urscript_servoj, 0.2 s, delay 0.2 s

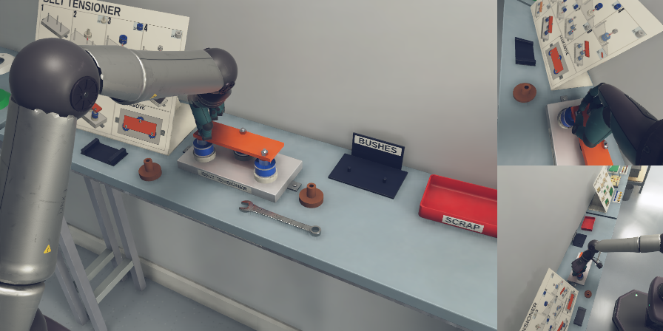R joints 8 32 8 84 34 45 -71, 622 77 957, -1 0 -100, 66 76 -1, 2, tips 18 34 105, 18 58 108, 7 44 70, -10 40 63, -21 39 57. Torso joints 606. Base. Camera -100 -523 1641, 64 43 -64, 52 -85 -6
servoj([0.1376, 0.5597, 0.1448, 1.4679, 0.5952, 0.7829, -1.2434])
rq_move(251)
set_thumb([0.018, 0.034, 0.105])
set_index([0.018, 0.058, 0.108])
set_middle([0.007, 0.044, 0.070])
set_ring([-0.010, 0.040, 0.063])
set_little([-0.021, 0.039, 0.057])
set_torso([0.606])
set_base([0.000, 0.000, 0.0000])

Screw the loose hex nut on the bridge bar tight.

servoj([-0.4109, 0.4564, -0.3802, 1.6619, 0.3221, 0.4208, -0.1929])
rq_move(255)
set_thumb([0.019, 0.044, 0.101])
set_index([0.020, 0.047, 0.103])
set_middle([0.007, 0.044, 0.066])
set_ring([-0.010, 0.040, 0.059])
set_little([-0.021, 0.039, 0.053])
